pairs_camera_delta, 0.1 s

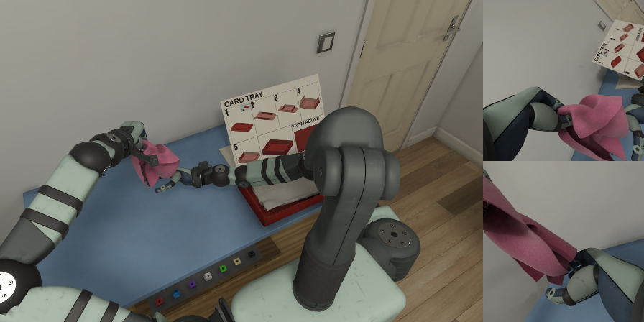R -260 70 952, -75 49 -44, -66 -53 53, 38, tips 13 14 104, 17 64 105, 3 65 105, -11 65 102. L -255 -40 833, 0 39 92, -1 92 -39, 0, tips 12 -32 106, 17 -44 106, 3 -42 106, -11 -38 102. Base. Camera 911, 0 -71 -71

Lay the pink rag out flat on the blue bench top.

R: position x=+0 y=+0 z=-1 grip=-8 thumb thumb_x=+0 thumb_y=+4 thumb_z=+0 index index_x=+0 index_y=-5 index_z=+0 middle middle_x=+0 middle_y=-5 middle_z=+0 ring ring_x=+0 ring_y=-5 ring_z=+0 | L: position x=+0 y=+0 z=+0 rotation rx=-0.1 ry=+0.0 rz=+0.0 thumb thumb_x=+4 thumb_y=-25 thumb_z=-11 index index_x=-1 index_y=+16 index_z=-7 middle middle_x=+1 middle_y=+8 middle_z=-4 ring ring_x=+0 ring_y=-1 ring_z=+0 | base forward=+0 left=+0 turn_left=+0.0
